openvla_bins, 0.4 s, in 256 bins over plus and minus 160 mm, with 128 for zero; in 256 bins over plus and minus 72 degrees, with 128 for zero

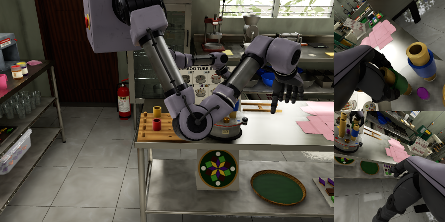R 373 -22 971, -1 90 43, 60 -34 73, 96, tips 15 -12 123, 26 105 124, 5 106 125, -16 106 122, -40 102 103. L 355 -87 1600, 0 91 42, -100 -1 3, 43, tips 15 -17 125, 23 -74 125, 5 -75 125, -12 -43 57, -28 -40 52. Base. Camera 806, 0 -90 -43

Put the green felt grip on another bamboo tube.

128 128 128 128 128 128 255 128 128 128 128 128 128 128 128 128 128 128 128 128 128 128 128 128 128 128 128 128 118 127 137 129 128 124 128 128 123 129 128 128 128 128 128 128 128 128 128
